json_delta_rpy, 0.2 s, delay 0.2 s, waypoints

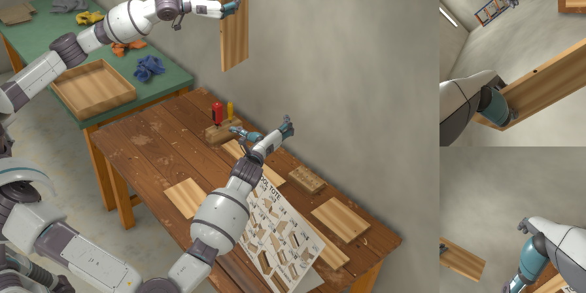R 817 -323 567, 37 92 -8, 93 -38 0, 119, tips 22 -38 136, 30 153 137, 5 154 137. L 1013 72 808, 99 12 0, -12 99 -1, 8, tips 21 -45 153, 29 -73 155, 5 -74 154. Base. Camera 7 -1196 1500, 45 61 -66, 80 -60 -1

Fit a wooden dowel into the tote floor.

{"right": {"position": {"x": 0.6, "y": -0.2, "z": 1.1}, "thumb": {"thumb_x": 0.0, "thumb_y": 0.4, "thumb_z": -0.1}, "index": {"index_x": 0.1, "index_y": 0.0, "index_z": 0.0}, "middle": {"middle_x": 0.1, "middle_y": 0.6, "middle_z": -0.9}}, "left": {"position": {"x": -0.5, "y": -0.4, "z": 1.9}, "rotation": {"roll": 0.0, "pitch": -0.1, "yaw": 0.0}, "grip": 0.00, "thumb": {"thumb_x": 6.3, "thumb_y": -44.1, "thumb_z": -23.0}, "index": {"index_x": -0.1, "index_y": 33.5, "index_z": -16.2}, "middle": {"middle_x": 2.1, "middle_y": 15.2, "middle_z": -7.3}}, "base": {"forward": 1.1, "left": -10.7, "turn_left": 1.0}}
